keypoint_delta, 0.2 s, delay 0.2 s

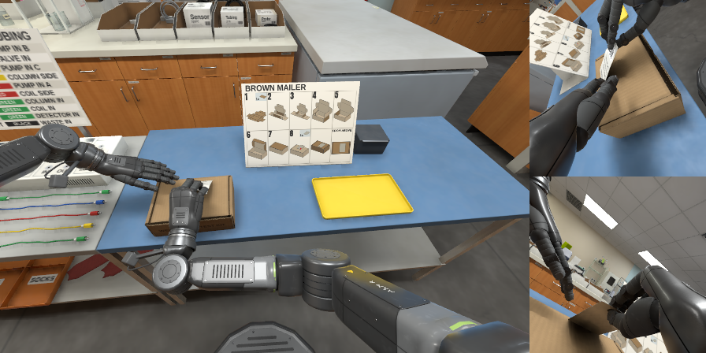R -199 458 368, -2 48 88, -1 -88 48, 0, tips 16 40 123, 22 49 125, 4 52 124, -12 51 121, -28 49 109. L -364 503 395, 0 100 0, -96 0 -29, 30, tips 55 -104 75, 27 -143 96, 4 -153 102, -18 -145 98, -40 -123 85. Base. Head -3 46. Camera 1399, 0 74 67, 100 0 0

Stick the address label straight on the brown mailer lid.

R501516492501503496501503497t502510496i499492497m500497499r500500500l500500500 L540507503496500498504500501t500500500i500500500m500501500r500500500l500500500 B500500500 E499500
